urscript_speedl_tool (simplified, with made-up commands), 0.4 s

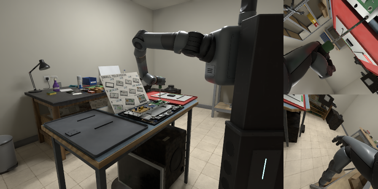R 983 186 1139, 0 100 0, -20 0 98, 96, tips 17 -26 116, 31 121 114, 6 122 115, -20 122 111. L 152 191 1341, -4 11 99, -99 -10 -3, 0, tips 23 -35 94, 25 -44 67, 6 -38 66, -13 -40 61. Base. Camera 370, 0 22 98, 100 1 0

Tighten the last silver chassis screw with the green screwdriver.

right: speedl(in_tool([0.000, 0.000, 0.000, 0.00, 0.00, 0.00]), a=5)
right: rq_move(0)
right: set_thumb([0.000, 0.000, 0.000])
right: set_index([0.000, 0.000, 0.000])
right: set_middle([0.000, 0.000, 0.000])
right: set_ring([0.000, 0.000, 0.000])
left: speedl(in_tool([-0.006, -0.050, -0.010, 0.72, -0.06, 0.08]), a=5)
left: rq_move(255)
left: set_thumb([0.000, 0.000, 0.000])
left: set_index([0.000, 0.000, 0.000])
left: set_middle([0.000, 0.000, 0.000])
left: set_ring([0.000, 0.000, 0.000])
set_base([0.000, 0.000, 0.000])
